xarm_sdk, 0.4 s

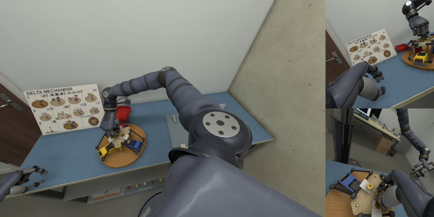R 494 -194 126, -10 -4 -99, -38 93 0, 1, tips 14 35 124, 16 58 125, 7 43 71, -10 40 63, -20 39 57. L 611 144 101, -1 -47 -88, -68 65 -34, 16, tips 15 -31 124, 24 -62 125, 6 -63 125, -10 -40 66, -21 -39 59. Base. Head -55 46. Camera 96 -67 665, 40 -57 -72, -82 -57 0
right.set_servo_cartesian([494.5, -194.0, 126.0, -179.9, -6.4, -157.8])
right.set_gripper_position(11)
right.move_thumb(13.6, 34.6, 123.8)
right.move_index(16.3, 58.3, 125.3)
right.move_middle(6.6, 43.3, 70.7)
right.move_ring(-9.5, 39.8, 62.7)
right.move_little(-20.5, 38.8, 56.9)
left.set_servo_cartesian([611.4, 143.9, 101.1, -159.0, -18.9, -140.7])
left.set_gripper_position(143)
left.move_thumb(15.2, -31.4, 124.2)
left.move_index(23.7, -62.4, 125.2)
left.move_middle(6.0, -62.7, 125.5)
left.move_ring(-9.9, -40.4, 66.1)
left.move_little(-21.5, -39.1, 59.3)
base.move(0.0, 0.0, 0.0)
head.move(-55.5, 45.7)

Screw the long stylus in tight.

right.set_servo_cartesian([494.9, -194.7, 125.8, -180.0, -6.0, -202.3])
right.set_gripper_position(0)
right.move_thumb(15.9, 44.9, 120.9)
right.move_index(17.8, 47.6, 121.5)
right.move_middle(6.6, 43.4, 66.7)
right.move_ring(-9.5, 39.7, 58.7)
right.move_little(-20.5, 38.9, 53.4)
left.set_servo_cartesian([611.4, 144.4, 100.9, -159.0, -18.9, -140.7])
left.set_gripper_position(148)
left.move_thumb(15.1, -30.9, 124.5)
left.move_index(23.7, -63.1, 124.9)
left.move_ring(-10.1, -40.4, 65.7)
left.move_little(-21.2, -39.2, 59.2)
base.move(0.1, 0.0, 0.0)
